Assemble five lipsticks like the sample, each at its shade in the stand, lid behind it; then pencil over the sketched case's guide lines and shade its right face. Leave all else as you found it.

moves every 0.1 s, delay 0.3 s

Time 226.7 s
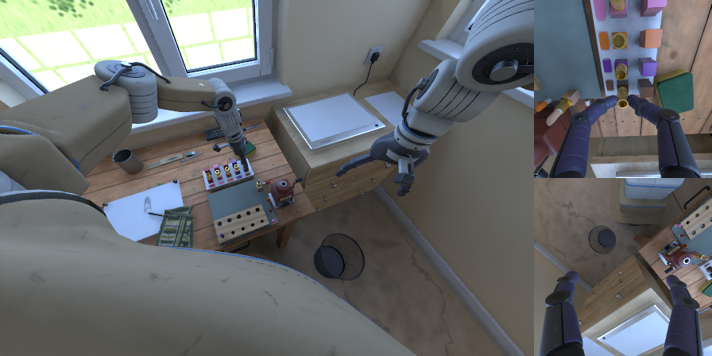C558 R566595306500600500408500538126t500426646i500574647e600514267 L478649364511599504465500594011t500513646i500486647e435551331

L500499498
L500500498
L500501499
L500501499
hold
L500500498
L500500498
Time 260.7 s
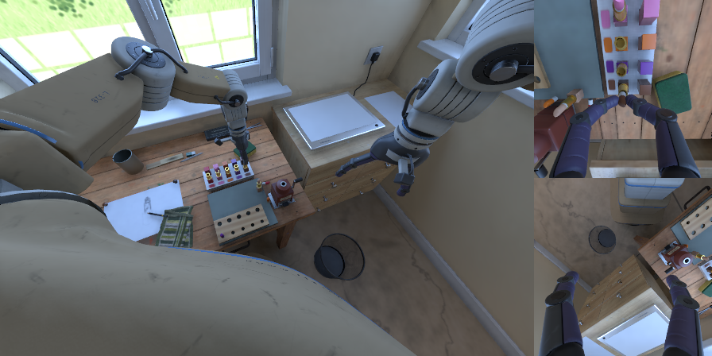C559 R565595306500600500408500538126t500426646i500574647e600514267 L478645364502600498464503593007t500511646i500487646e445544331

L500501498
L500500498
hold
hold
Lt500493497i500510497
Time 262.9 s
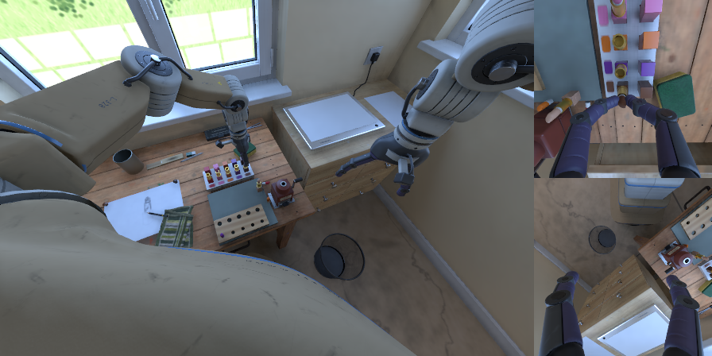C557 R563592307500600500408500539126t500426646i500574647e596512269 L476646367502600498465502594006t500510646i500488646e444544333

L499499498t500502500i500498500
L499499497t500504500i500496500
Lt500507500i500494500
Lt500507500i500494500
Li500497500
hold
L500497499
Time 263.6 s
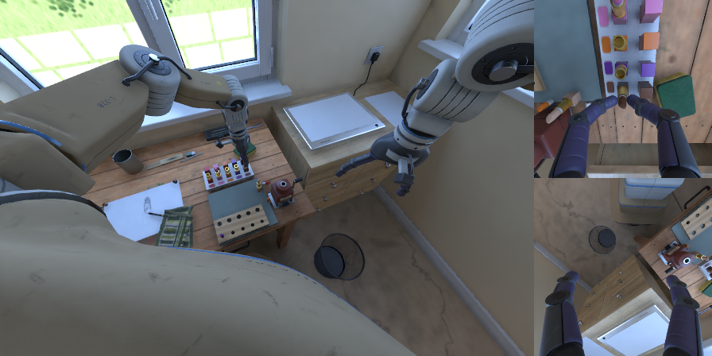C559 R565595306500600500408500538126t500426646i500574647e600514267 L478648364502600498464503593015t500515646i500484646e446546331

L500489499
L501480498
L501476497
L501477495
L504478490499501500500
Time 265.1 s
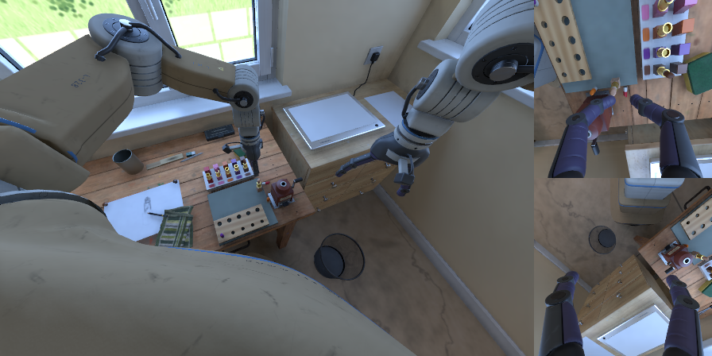C558 R565595306500600500408500538126t500426646i500574647e600514268 L491633343501600499474501596021t500518646i500481647e444536332

L517503471500504500500
L512511479500503501500
L509516487500502501500
L505519495500501500500
L502520499
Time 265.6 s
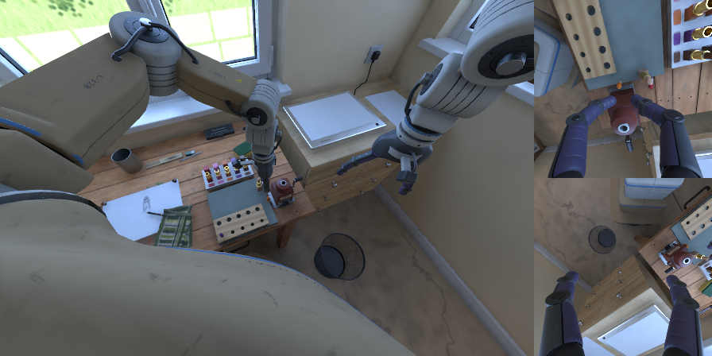C558 R565593306500600500408500538126t500426646i500574647e600513267 L499633328500600500481500598019t500519646i500482646e453535331

L502521501
L502520501
L501515500
L499509500
L499506499
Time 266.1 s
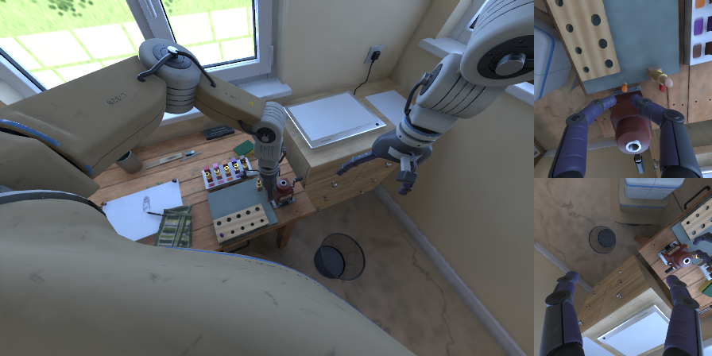C558 R565593306500600500408500538126t500426646i500574647e600513267 L503645326499600499483501599020t500519646i500482646e458543329

L500505499
L500503499
hold
hold
hold
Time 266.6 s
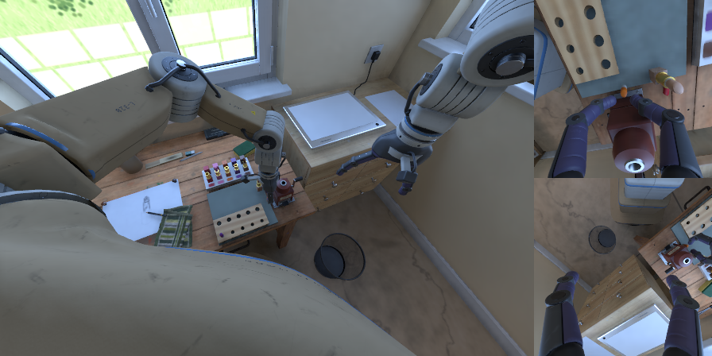C558 R565593306500600500408500538126t500426646i500574647e600513267 L503650326500600500483500599020t500519646i500482646e460548328

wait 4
L499500500
L499502500
L499504499
L499504499
L499504499
L500504499
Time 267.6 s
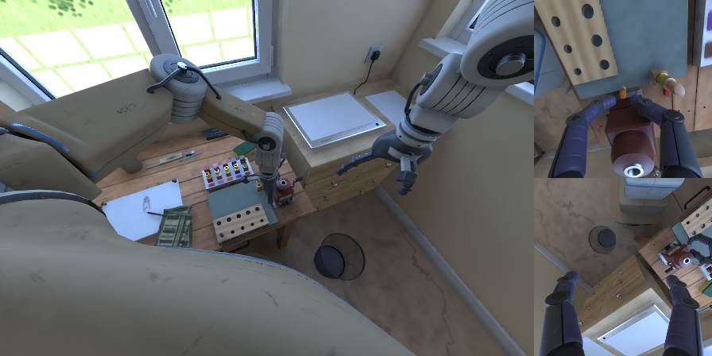C558 R565593306500600500408500538126t500426646i500574647e600513267 L503651326500600500483500599020t500519646i500482646e460549328

L500504499
L499503499
L499503499
L499504499
L500504499
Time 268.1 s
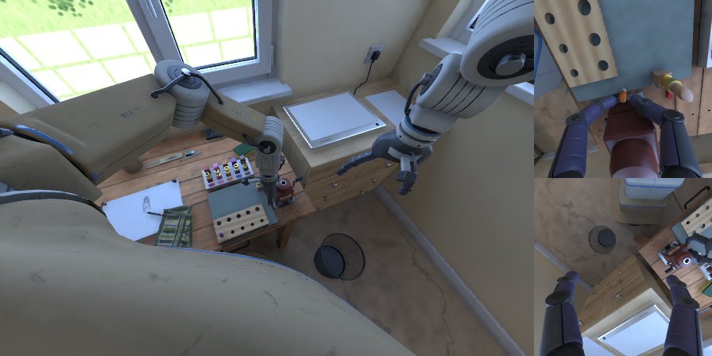C558 R565593306500600500408500538126t500426646i500574647e600513267 L503654326500600500483500598020t500519646i500482646e460551327

L500504499
L500504499
hold
hold
hold
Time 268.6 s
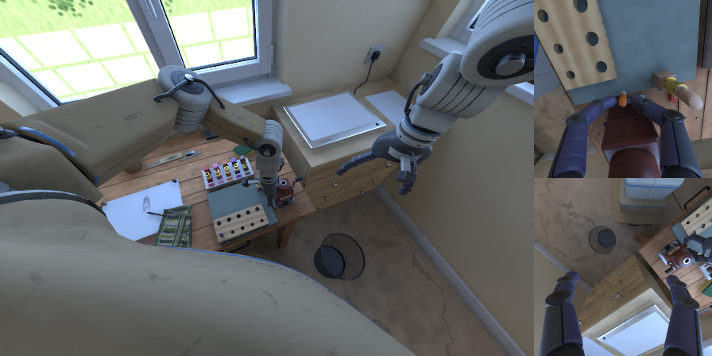C558 R565593306500600500408500538126t500426646i500574647e600513267 L502657326500600500483500598020t500519646i500482646e461553326

Lt500495500i500504500
L500499499
Lt500495500i500504500
L500499498t500495500i500504500
Lt500495500i500504500
Lt500499500i500501500
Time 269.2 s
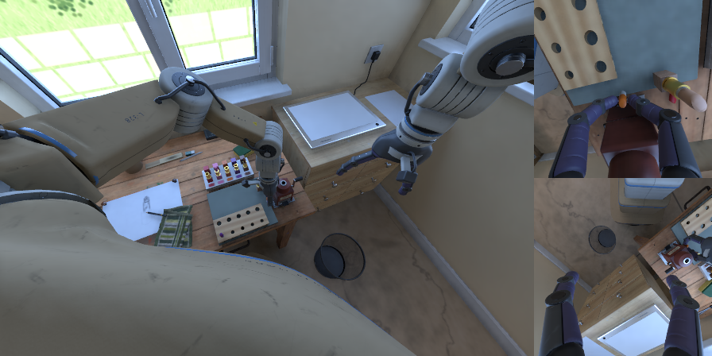C558 R565593306500600500408500538126t500426646i500574647e600513267 L503658326500600500483500598012t500514646i500485646e461553326

Lt500497498i500506497
Lt500496497i500509496
Li500508497
Lt500494498
hold
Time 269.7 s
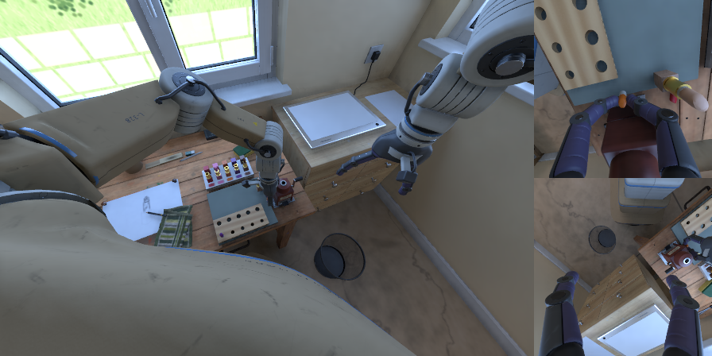C558 R565593306500600500408500538126t500426646i500574647e600513267 L503658326500600500483500599008t500512646i500487646e461553326

hold
hold
L500489499
L500479499
L499475498
L498476498
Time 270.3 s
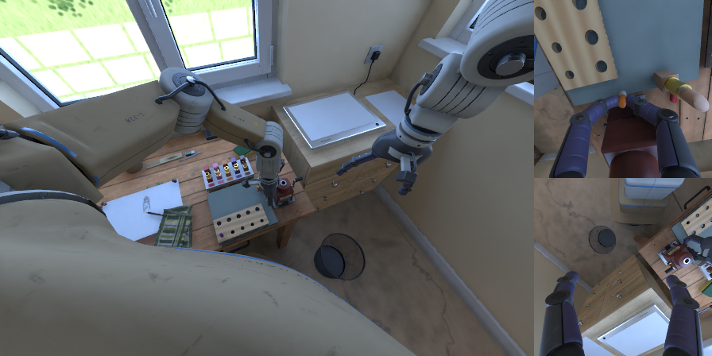C558 R565593306500600500408500538126t500426646i500574647e600513267 L503658326500600500483500599008t500511646i500487646e461553326

L498477499
L497477499500499500500
L490479498500498500500
L483482498500497500500
L474487498499496501500
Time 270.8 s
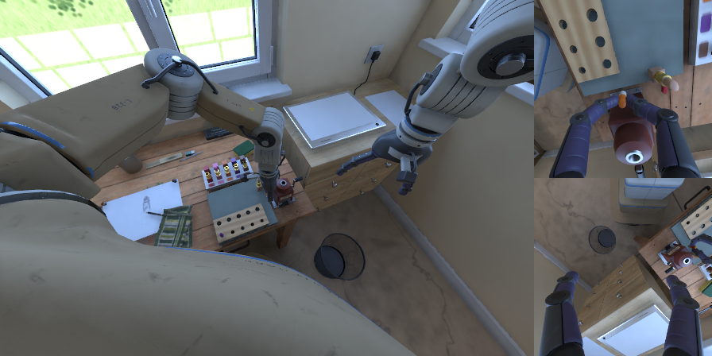C558 R565593306500600500408500538126t500426646i500574647e600513267 L503648326500600500483500599008t500511646i500487646e458546328

L468492498499496501500e473492505
L465496502500496500500
L466497507500497500500
L469497515500497500500
L473498522500496500500
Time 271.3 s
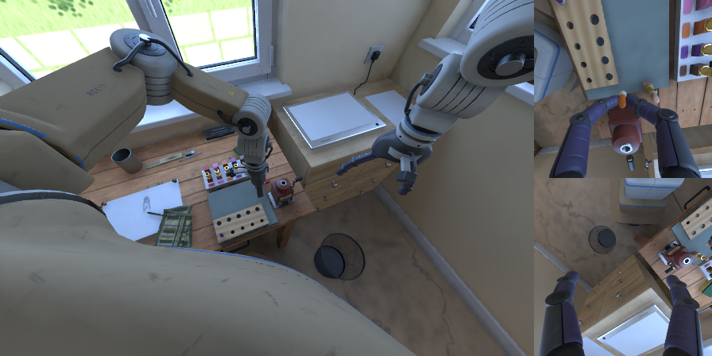C558 R565593306500600500408500538126t500426646i500574647e600513267 L492639326500600500477500597008t500511646i500487646e447540332

L474498525500496501500
L474498525500496501500
L476499525500496500500
L477499526500496500500
L480499527
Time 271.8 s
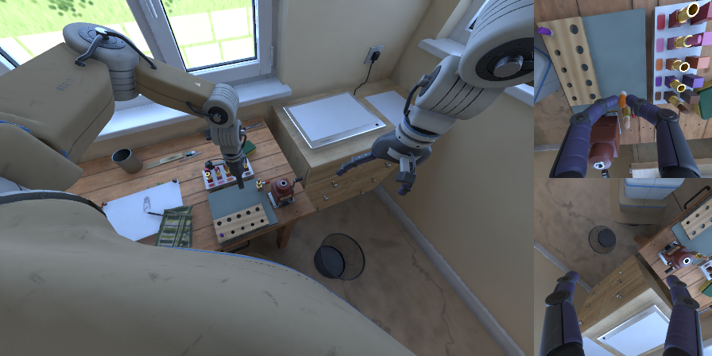C558 R565594306500600500408500538126t500426646i500574647e600514267 L476638335500600500470500595008t500511646i500487646e431539332

L482500528501498501500
L485503527
L488506523
L493505513
L497502503
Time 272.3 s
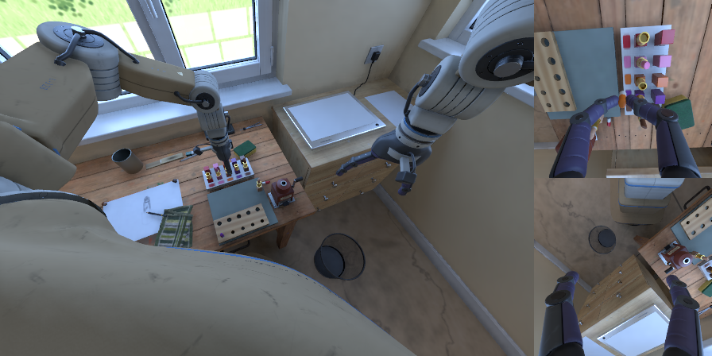C558 R566593306500600500408500538126t500426646i500574647e600514267 L465639349500600499465501594008t500511646i500487646e424538331

L500500498
L501500498
L501500499
L500500499
hold
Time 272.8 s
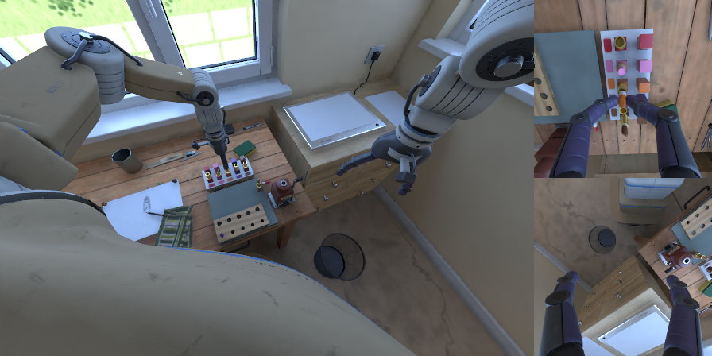C559 R565593306500600500408500538126t500426646i500574647e600514267 L460642357499600500464500593008t500511646i500487646e425540331

hold
L500498498500500499500
Le503498501
hold
hold
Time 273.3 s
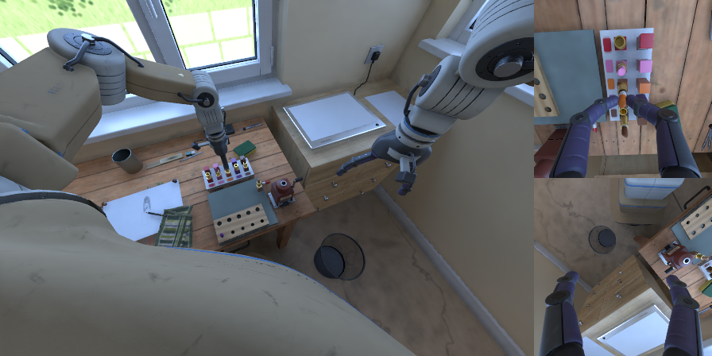C559 R565593306500600500408500538126t500426646i500574647e600514267 L460642357499600500464500593008t500511646i500487646e425540331

hold
hold
L501498498
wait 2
Lt500494498i500510496
Lt500492497i500513495
L499499499499500499500
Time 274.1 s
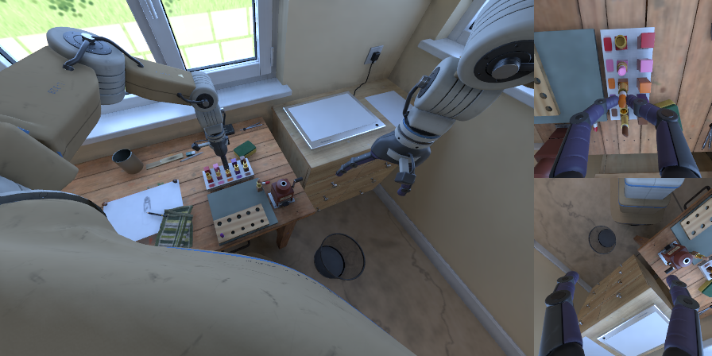C558 R566594306500600500408500538126t500426646i500574647e600514267 L460643357500600500464500593008t500511646i500487646e425540331

L499499499499500498500
L499499499499500497500
L500500499
L501501499
L501501498
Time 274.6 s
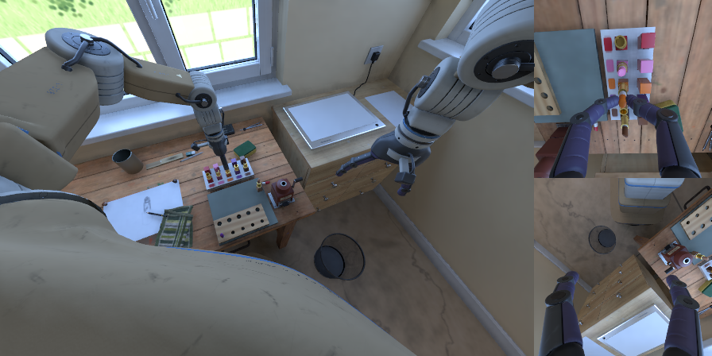C559 R566594306500600500408500538126t500426646i500574647e600514267 L460643357502600499464502593007t500511646i500488646e424540331

L501501498
L501502498
L500502498
L500501499
L500501499
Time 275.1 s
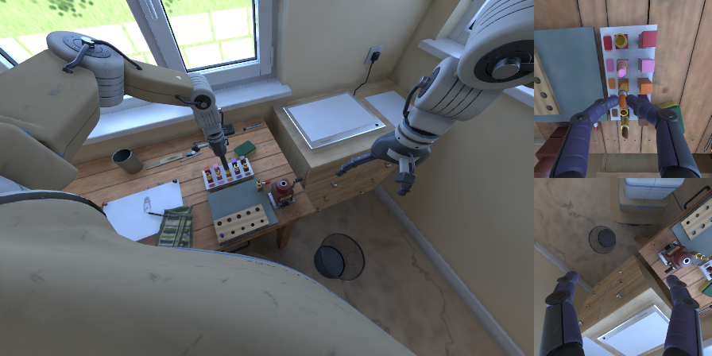C558 R566594306500600500408500538126t500426646i500574647e600514267 L460644357503600498464503593007t500511646i500488646e423541331

L500501499
L500501499
L500501499
L500501498
L500502498
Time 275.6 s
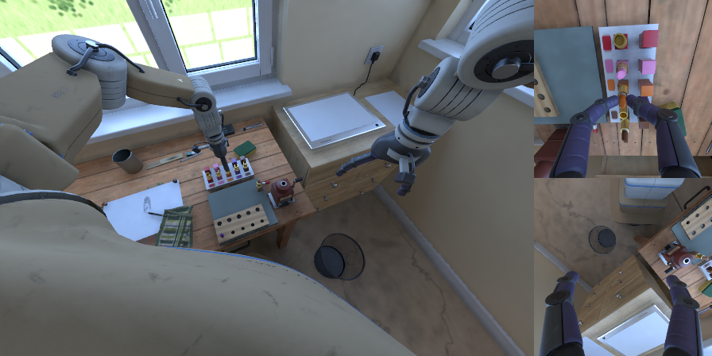C558 R566594306500600500408500538126t500426646i500574647e600514267 L460646357503600498464503593007t500511646i500488646e424542331

L501503498
L500498499
hold
L500499498
hold
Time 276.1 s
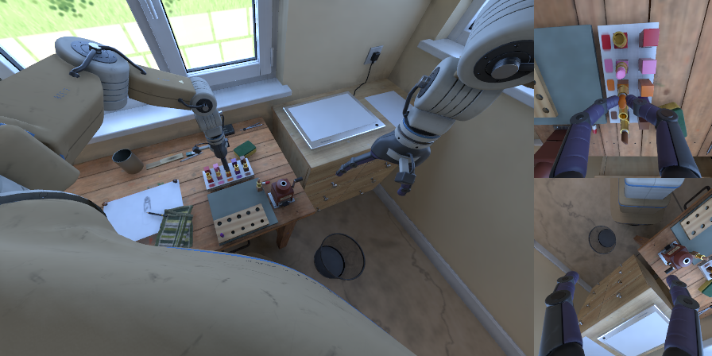C558 R566594306500600500408500538126t500426646i500574647e600514268 L460647358504600498464503593007t500511646i500488646e424543331

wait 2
Lt500493497i500511496
Lt500497499i500504499
Lt500501500i500499500
Lt500503500i500497500
Lt500505500i500495500
Lt500507500i500494500
Li500496500
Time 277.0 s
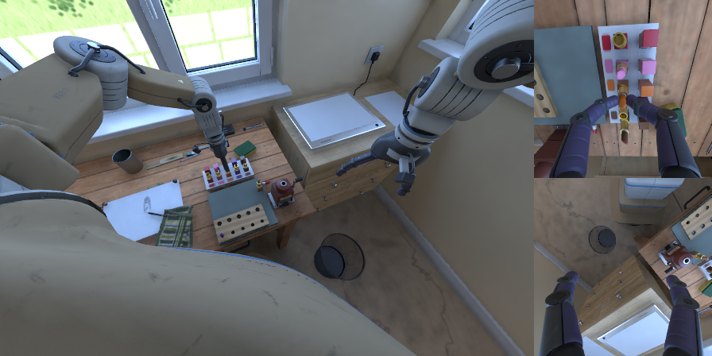C558 R566594306500600500408500538126t500426646i500574647e600514267 L460647357503600498464503593008t500512646i500487646e424543331

Lt500503500
hold
hold
L500489498
L500479498
L501475497
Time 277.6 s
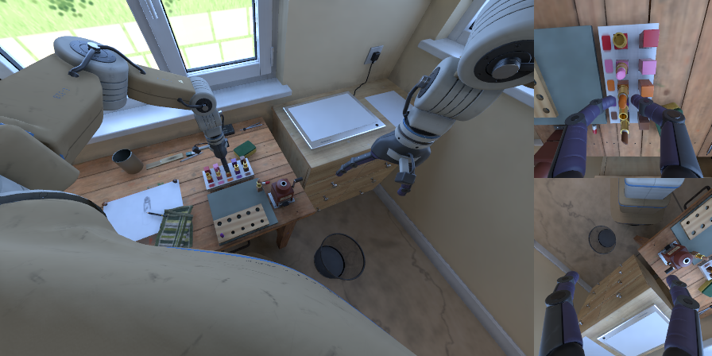C558 R566594306500600500408500538126t500426646i500574647e600514267 L460647357503600498464503593022t500520646i500481646e424543331

L501476494
L502479487
L503483479500500501500t500499500i500501500
L504491470i500500501
L505499465
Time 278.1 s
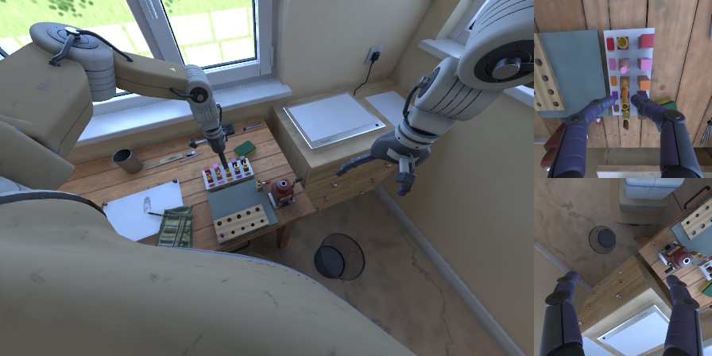C559 R566594306500600500408500538126t500426646i500574647e600514267 L460638356504600498464503593022t500520646i500481646e421538330

L505502464
L504503464500500501500i500501500
L503503464e503502501
L503502463
L502502463
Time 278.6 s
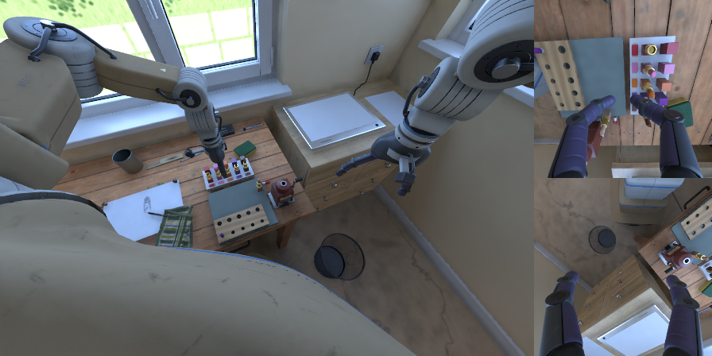C558 R566594306500600500408500538126t500426646i500574647e600514267 L462635341503600499464502593021t500519646i500481647e416536329

L501502463500500501500
L500503462
L500503463
L499504463
L499503463500500501500t500499500
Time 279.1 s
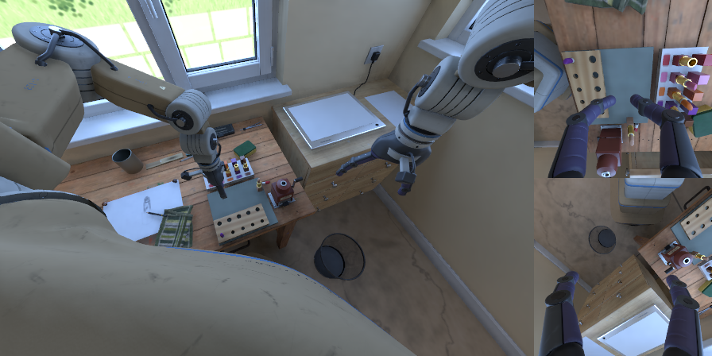C558 R565594306500600500408500538126t500426646i500574647e600514267 L463637322501600500464501593020t500519646i500482647e417538330

L499503463
L500504463500500501500
L500507466e528514501
L500511471
L499516481
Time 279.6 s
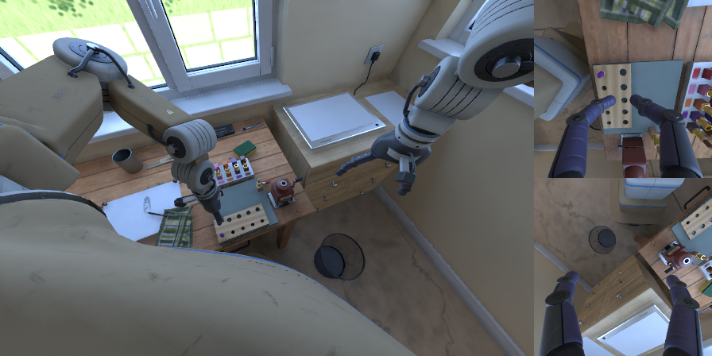C558 R566594306500600500408500538126t500426646i500574647e600514268 L462639303500600500464500593020t500518646i500482647e425544331

L499519492
L499515498
L499509499
L500506500
L500505499
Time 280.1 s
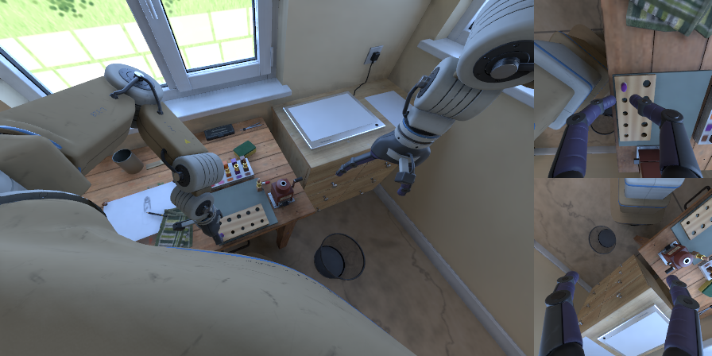C557 R563592307500600500408500539126t500426646i500574647e596512269 L459645293500600500465500594019t500518646i500482647e431552332

hold
L500500499
hold
hold
L500502499
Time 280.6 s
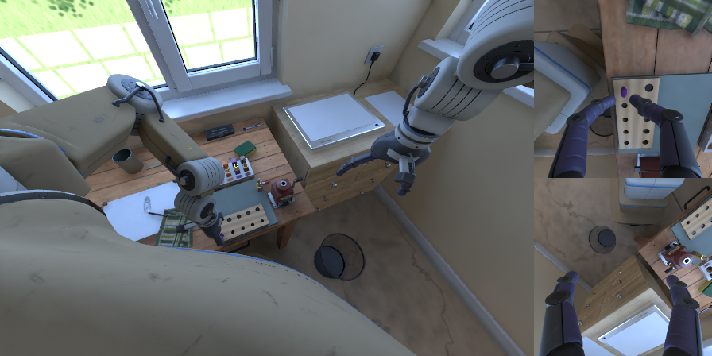C558 R566594306500600500408500538126t500426646i500574647e600514268 L462651291500600500464500593019t500518646i500482647e432558329

L500506499
L500508499
L500508500
L500507500
L501507499
